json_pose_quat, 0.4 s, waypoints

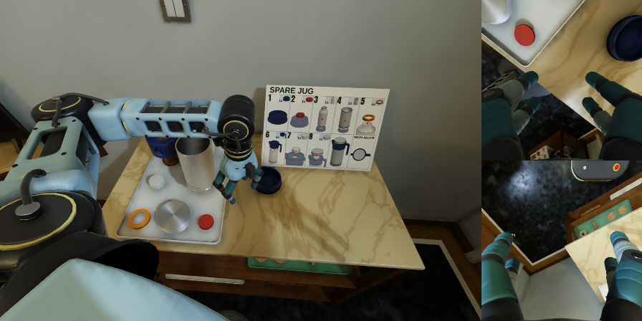R 365 -303 319, 0 0 -100, 0 100 0, 112, tips 19 -66 131, 19 66 131, -19 66 131, -19 -66 131. L 377 225 179, 0 0 -100, 96 -28 0, 55, tips 19 36 131, 19 -36 131, -19 -36 131, -19 36 131. Base. Head 34 48. Camera 118 44 636, 55 38 -74, 56 -83 0
{"right": {"position": [0.365, -0.303, 0.319], "rotation": [0.001, 0.000, -1.000, -0.001], "gripper": 0.112, "thumb": [0.019, -0.066, 0.131], "index": [0.019, 0.066, 0.131], "middle": [-0.019, 0.066, 0.131], "ring": [-0.019, -0.066, 0.131]}, "left": {"position": [0.377, 0.225, 0.179], "rotation": [0.002, 0.800, 0.600, 0.001], "gripper": 0.055, "thumb": [0.019, 0.036, 0.131], "index": [0.019, -0.036, 0.131], "middle": [-0.019, -0.036, 0.131], "ring": [-0.019, 0.036, 0.131]}, "base": [0.000, 0.000, 0.000], "head": [0.594, 0.837]}

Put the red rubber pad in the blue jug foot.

{"right": {"rotation": [0.000, 0.000, -1.000, 0.000]}, "left": {"position": [0.317, 0.291, 0.135], "rotation": [0.001, 0.633, 0.774, -0.001]}}
